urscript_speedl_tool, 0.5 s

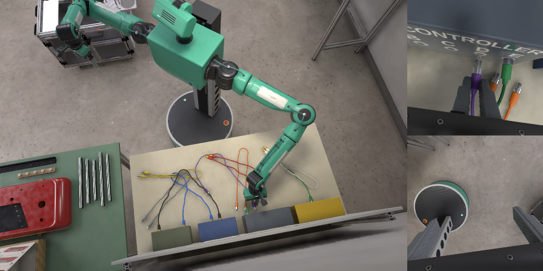R -643 1170 857, 0 100 0, -85 0 53, 110. L 229 1476 156, 7 90 -43, -98 -1 -17, 13. Base. Camera 1546, -3 94 35, 100 3 0

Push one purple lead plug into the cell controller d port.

speedl(in_tool([0.000, 0.000, 0.000, 0.00, 0.00, 0.00]), a=5) # right
rq_move(0) # right
speedl(in_tool([0.000, 0.000, 0.005, 0.00, -0.01, 0.00]), a=5) # left
rq_move(255) # left
set_base([0.000, 0.000, 0.000])
